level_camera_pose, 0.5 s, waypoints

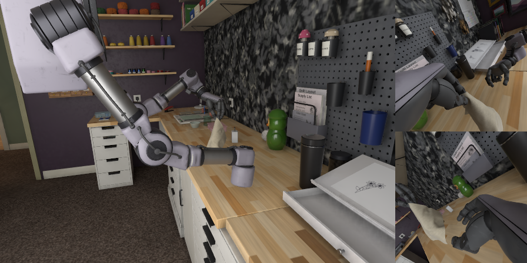R 125 368 946, -51 17 84, 86 0 52, 36, tips 14 21 124, 23 72 126, 5 72 125, -11 40 66, -27 38 60. L 88 232 1107, 16 96 -24, -89 24 39, 0, tips 14 -39 126, 21 -50 126, 5 -48 126, -12 -41 59, -27 -39 53. Base. Camera 495, -1 26 97, 100 4 0
R531592487449517584586500552036t500500500i500500500m500500500r500500500l500500500 L522558527516596476411524539000t500500500i500500500m500500500r500500500l500500500 B500500500

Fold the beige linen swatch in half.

R530591486443517581582500557036i500500501 L523558526521595476431532565000t501489497i499506498m500504498l500500501
